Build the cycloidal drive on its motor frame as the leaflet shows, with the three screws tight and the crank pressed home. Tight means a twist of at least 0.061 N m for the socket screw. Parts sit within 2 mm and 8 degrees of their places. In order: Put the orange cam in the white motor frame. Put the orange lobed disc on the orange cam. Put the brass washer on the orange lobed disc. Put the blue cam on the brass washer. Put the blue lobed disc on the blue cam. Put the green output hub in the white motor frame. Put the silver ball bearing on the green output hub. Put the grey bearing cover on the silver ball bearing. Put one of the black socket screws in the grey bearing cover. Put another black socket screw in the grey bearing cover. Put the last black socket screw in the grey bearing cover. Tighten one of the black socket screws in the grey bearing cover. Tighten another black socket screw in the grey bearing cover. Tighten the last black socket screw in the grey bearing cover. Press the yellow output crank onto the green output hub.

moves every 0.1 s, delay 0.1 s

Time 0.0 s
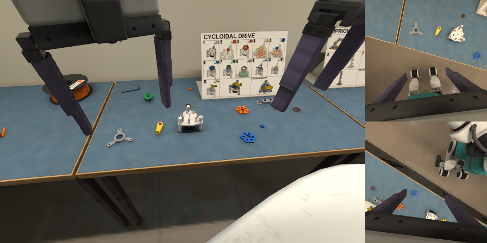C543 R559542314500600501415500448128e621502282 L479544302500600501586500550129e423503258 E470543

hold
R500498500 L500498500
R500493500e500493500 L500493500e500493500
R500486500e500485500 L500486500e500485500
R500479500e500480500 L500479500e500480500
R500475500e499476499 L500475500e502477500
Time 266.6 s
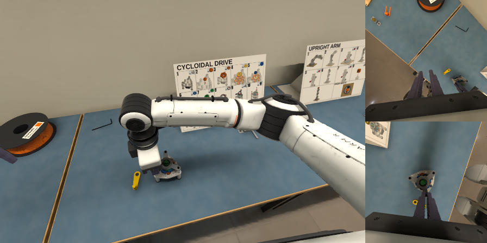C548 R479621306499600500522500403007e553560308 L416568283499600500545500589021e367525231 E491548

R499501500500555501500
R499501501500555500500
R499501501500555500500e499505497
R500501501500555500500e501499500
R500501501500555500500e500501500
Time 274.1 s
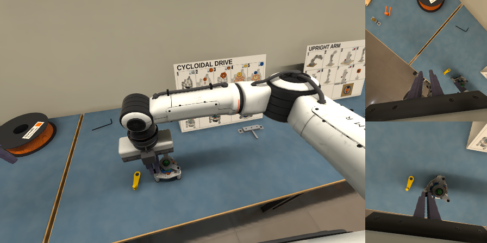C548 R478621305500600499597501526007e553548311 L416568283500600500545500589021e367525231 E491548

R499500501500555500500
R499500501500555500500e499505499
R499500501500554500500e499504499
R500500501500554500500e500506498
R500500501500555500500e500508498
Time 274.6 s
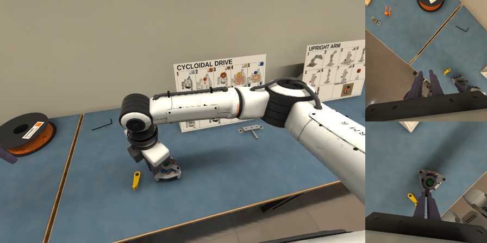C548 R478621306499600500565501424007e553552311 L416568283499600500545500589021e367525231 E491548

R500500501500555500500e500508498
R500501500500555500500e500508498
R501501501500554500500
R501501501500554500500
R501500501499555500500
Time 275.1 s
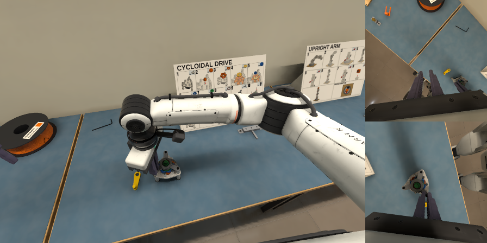C548 R478622306499600501469500405007e553557309 L416569283499600500545500589021e367525230 E491548

R501500501499555500500
R501500501500554499500
R501501500500554499500e498508497
R501501500500555500500e500508497
R501501500500555500500
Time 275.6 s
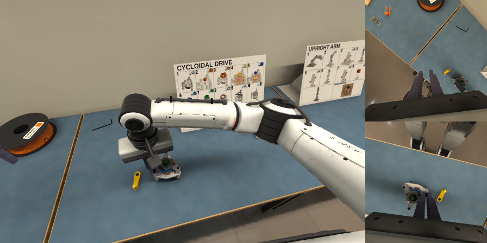C548 R479622305500600501403500478007e553562308 L416568283499600500545500589021e367525231 E491548

R501501500500554500500
R502501500500554500500
R502500500500554499500
R502501500500555499500e497512494
R501501500500543500500e499508496
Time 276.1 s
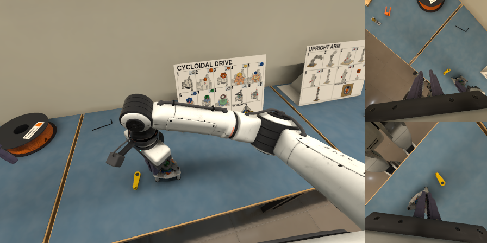C548 R478621305500600500430500572007e552569304 L416568283499600500545500589021e367525230 E491548

R502501500500520500500
hold
R502501500500500499500
hold
hold
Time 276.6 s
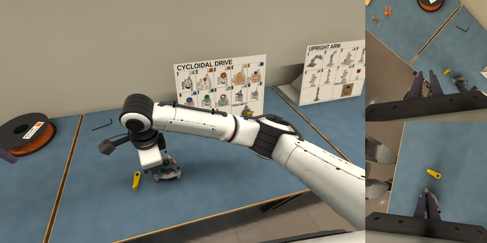C548 R478621305500600500463500593007e552572303 L416568283500600500545500589021e367525231 E491548

hold
hold
hold
R500500500500500500500
hold
hold
hold
R500500500500500500500
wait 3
R500500500500500500507
hold
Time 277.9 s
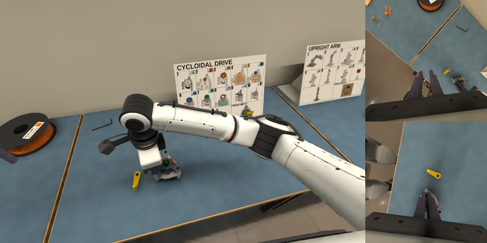C548 R478621305500600500464500593007e552572303 L416568283499600500545500589021e367525231 E491548

hold
hold
R500500500500494500500
R501501500500472499500
R501501500500451499500
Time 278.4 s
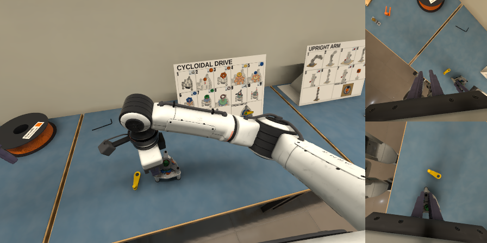C548 R478621305500600500456500590014e552571303 L416568283499600500545500589021e367525230 E491548

R500499500500442500500
R500496500500441500500
R500496500500441500500e503483508
R500498500500442500500e503483507
R500499501500442500500
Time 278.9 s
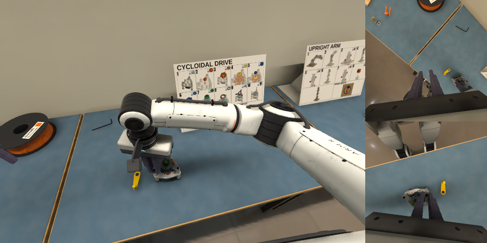C548 R479620305500600501400500503014e553564307 L416568283499600500545500589021e367525231 E491548

R500499500500441500500
R500500500500441500500
R500500500500441500500
R500500500500442500500
R500500500500442500500e500488504
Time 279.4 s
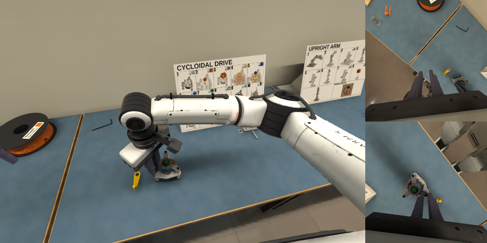C548 R479621306499600501443500418014e554558309 L416569283499600500545500589021e367525230 E491548

R500499500500441500500e500487504
R500499500500441500500e500490503
R500500500500441500500e500492502
R501500500500442500500e500492501
R500500499500442500500e500492501
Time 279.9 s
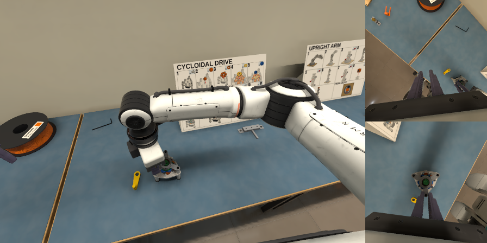C548 R479620306499600500557500418014e554552311 L416568283499600500545500589021e367525231 E491548

R500501500500441500500e500493501
R500501500500441500500e500494502
R499499500500441501500e500493502
R500499500500441500500e500494501
R500499501500442500500e500493501
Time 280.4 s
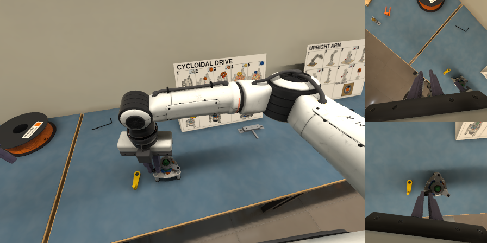C548 R478620305500600499599500514014e553548311 L416568283500600500545500589021e367525231 E491548

R499501500500442500500e499495500
R499502500500441500500e500496500
R500503500500441501500e500496501
R500504500500447500500e500497501
R500502500500468500500
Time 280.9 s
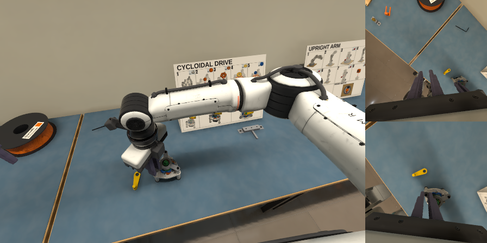C548 R478621305501600499533500594014e553545312 L416568283499600500545500589021e367525231 E491548

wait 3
R500500500500500500500
hold
hold
R500500500500500500495
hold
R500500500500500500495
hold
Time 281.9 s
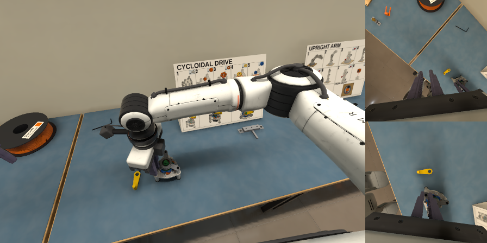C548 R478621305501600499515500599014e553545312 L416568283499600500545500589021e367525231 E491548

R500500500500500500497
hold
R500500501500505500500
R500500500500525500500
R500500500500545500500
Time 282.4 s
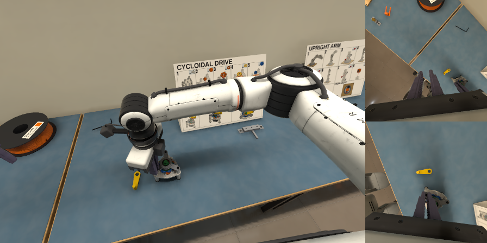C548 R478621305501600499518501598007e553545312 L416568283499600500545500589021e367525231 E491548

R500499500500553500500
R500499499500555500500
R500499499500555500500e500503499
R499500499500554500500e499502499
R499500500500554500500
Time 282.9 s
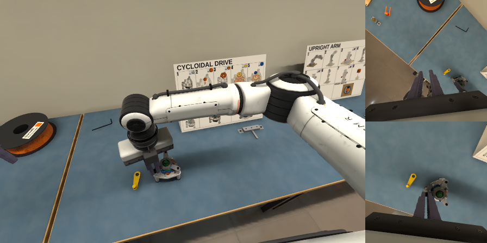C548 R478622305500600499590501543007e553548311 L416568283499600500545500589021e367525230 E491548

R499500501500555500500
R499500501500555500500
R500500500500555500500
R500500500500554500500e499505499
R500500500500554500500e499504499
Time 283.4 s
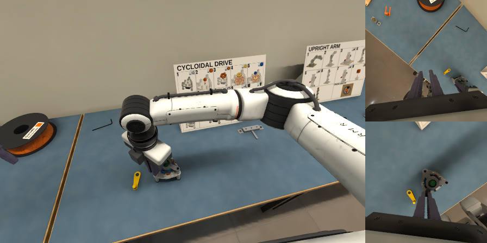C548 R478622306499600499583501445007e553553311 L416569283499600500545500589021e367525230 E491548

R500500501500555499500e499506499
R500500501499555500500e499508498
R500500501500554500500
R501500501500554500500
R501500501500555500500
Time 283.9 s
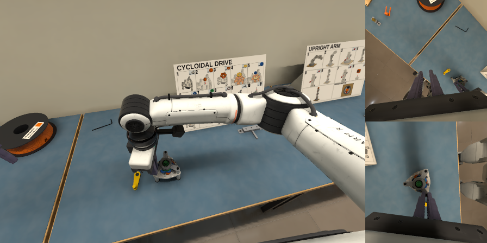C548 R478622306499600501486500401007e553556310 L416568283499600500545500589021e367525231 E491548

R501500501500555500500
R501501501500554500500e499508497
R501501501500554500500e499508497
R501501501500555500500e499510497
R501501501499555500500e499511496
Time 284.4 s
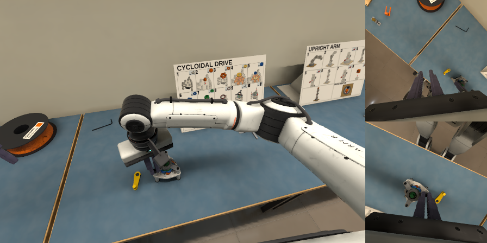C548 R478622305500600501408500461007e553561308 L416569283499600500545500589021e367525231 E491548

R501501501499554500500
R501501500500554500500
R501501500500555499500e499508497
R502501500500555499500e500500500
R501501500500554500500e500503499
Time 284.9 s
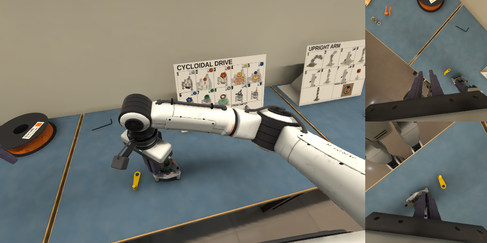C548 R478622305501600500413500550007e552567306 L416568283499600500545500589021e367525231 E491548

R501501500500549500500e500508496
R501501501500530500500
hold
hold
hold
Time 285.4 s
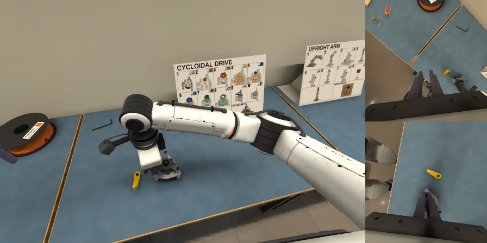C548 R478622305500600499463501593007e552569305 L416568283499600500545500589021e367525231 E491548

hold
hold
hold
R501501501501500499506
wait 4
R499500499500485500500
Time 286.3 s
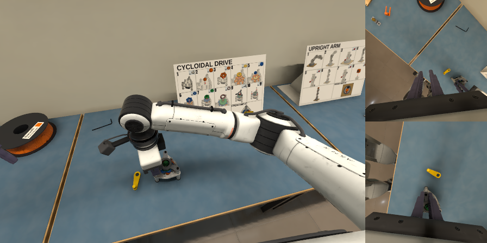C548 R478622305501600500464500593013e552569305 L416568283499600500545500589021e367525230 E491548

R499500499500463500500
R500498500500449500500
R500496500499445500500
R499496500499445500500e502484507
R499497500500445500500
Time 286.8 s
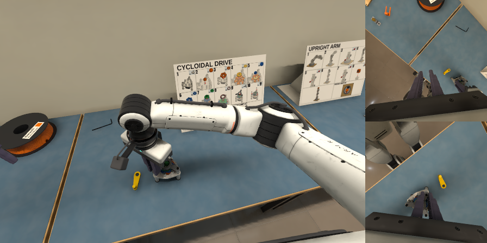C548 R478621305501600501413500550013e552565306 L416568283499600500545500589021e367525230 E491548

R499498500500444500500
R500499500500444500500
R501500500500445500500
R500500500500445500500
R500500500500445500500e501488503
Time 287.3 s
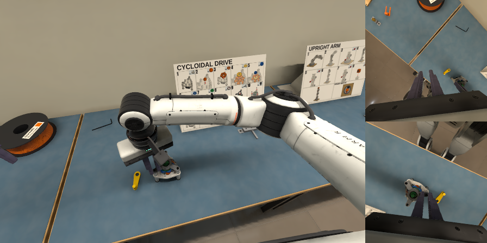C548 R479620305500600501419500442013e553558309 L416568283499600500545500589021e367525231 E491548

R500500500500445500500e501488503
R500499500500445500500e500490503
R500500500500445500500e500492502
R500500500500445500500e500492502
R500500500500445500500
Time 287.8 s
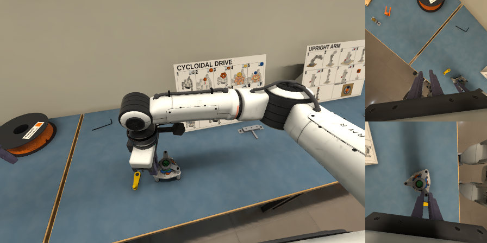C548 R478621306499600500509500400013e553553310 L416569283499600500545500589021e367525230 E491548

R500500500500445500500
R500500500500444500500
R500500500500444500500
R500500500500445500500
R500500500500445500500e499492501
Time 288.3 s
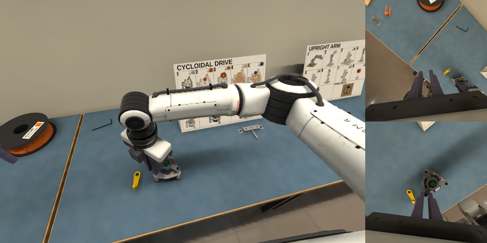C548 R478620306499600499591500458013e553550311 L416568283499600500545500589021e367525231 E491548

R500500500500445500500e500491501
R499501500500445501500e500493501
R499502500500445501500
R500502500500445500500
R500503500500445500500
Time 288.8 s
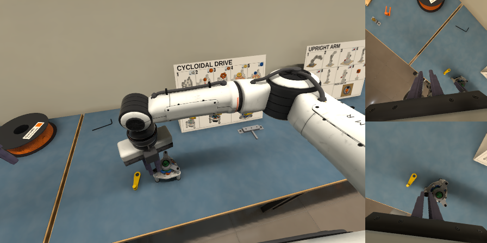C548 R477621305500600499583501556013e553547312 L416569283499600500545500589021e367525230 E491548

R500503500500459500500
R500501500500481500500
hold
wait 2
R500500500500500500495
hold
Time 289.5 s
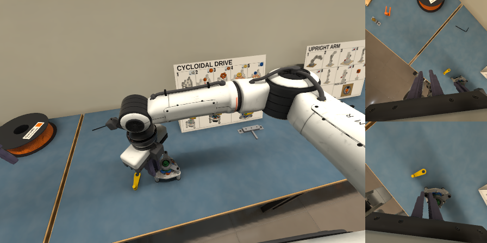C548 R477622305501600499547501588013e552546312 L416569283499600500545500589021e367525230 E491548

R500501499500500500495
hold
R501501499500500500497
hold
hold
hold
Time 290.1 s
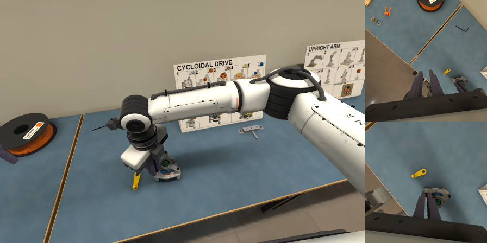C548 R477622305501600499547501588008e552546312 L416569283499600500545500589021e367525230 E491548

hold
hold
R500500500500506500500
R501500500500526500500
R501500500500545500500e501502500
R501501500500553500500e500502500
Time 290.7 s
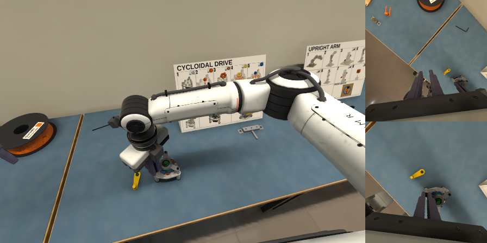C548 R477622305500600499561501579007e553547312 L416569283499600500545500589021e367525230 E491548

R500500500500555500500
R500500500499556500500
R501500500499556500500
R501500500500555500500
R501500500500555499500e500504499
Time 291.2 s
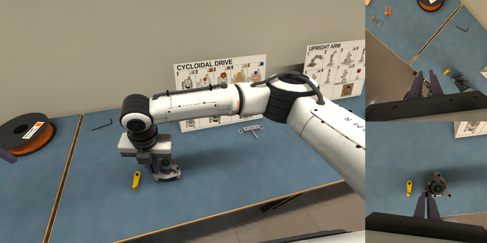C548 R477622305499600499600501499007e553549311 L416568283500600500545500589021e367525230 E491548

R501500500500556499500e500504499
R501500500500556500500e500506499
R501500500500555500500e501507499
R501500500500555500500e500507498
R501501500499555500500e500508498
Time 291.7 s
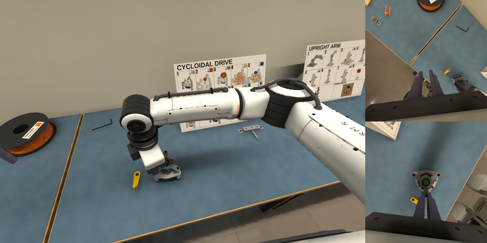C548 R478622306498600500540501408007e554552311 L416568283500600500545500589021e367525231 E491548

R501501499499555500500
R501501500500556499500
R501500500500556499500
R500500500500555500500
R500500499500555500500e499508497
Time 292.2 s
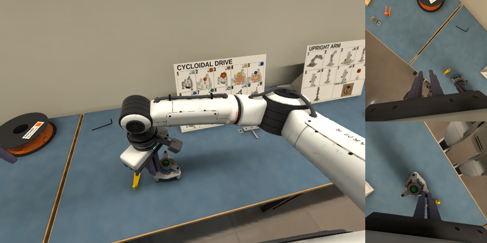C548 R479622305499600501441500419007e553557309 L416568283500600500545500589021e367525231 E491548

R500500499499555500500e499508497
R500500500499552500500e499509497
R500500500500488500500e500498501
hold
hold
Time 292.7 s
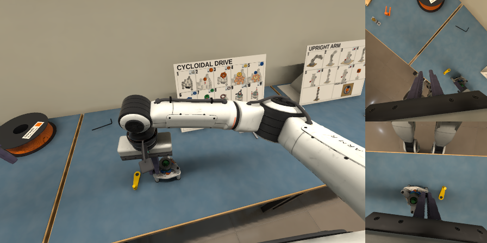C548 R478622305500600501404500472008e553560308 L416568283499600500545500589021e367525231 E491548

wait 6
R500500500500500500506
hold
hold
hold
hold
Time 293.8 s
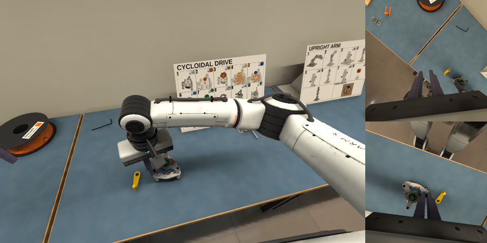C548 R479622305500600501409500459007e553560308 L416568283499600500545500589021e367525231 E491548

hold
R500498500
R500492500
R500487500
R499486500
R500488499
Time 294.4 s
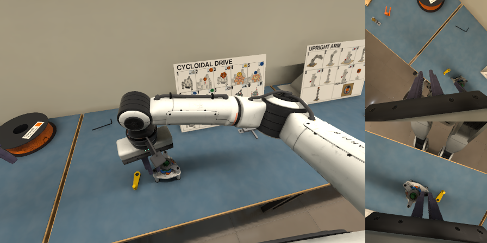C548 R479619305500600501409500459013e553558309 L416568283499600500545500589021e367525231 E491548

R500493499
hold
hold
hold
hold
R500493500 L500500500500500500516
